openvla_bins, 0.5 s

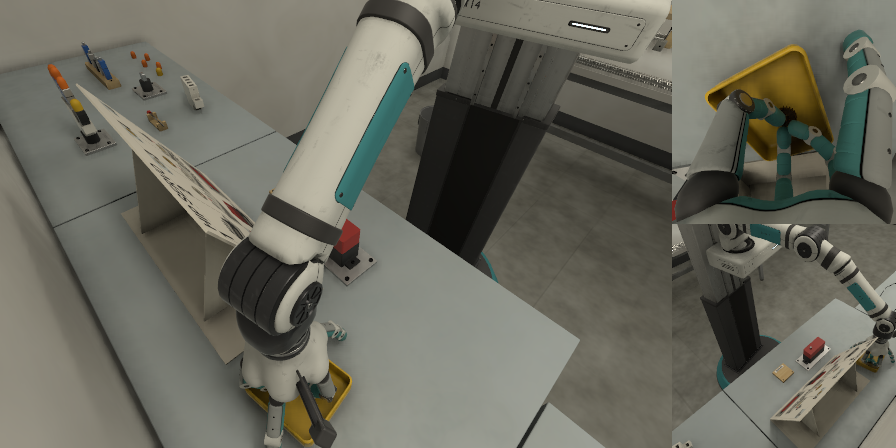R -61 221 477, -3 68 73, -90 -34 29, 9, tips 0 -12 132, 93 -30 143, 7 11 132, -8 11 133, -93 -30 143. Base. Camera 1334, 3 -69 -73

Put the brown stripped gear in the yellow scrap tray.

128 128 128 128 128 128 18 128 125 129 128 128 128 130 131 130 126 130 129 128 128 128 128 128 128
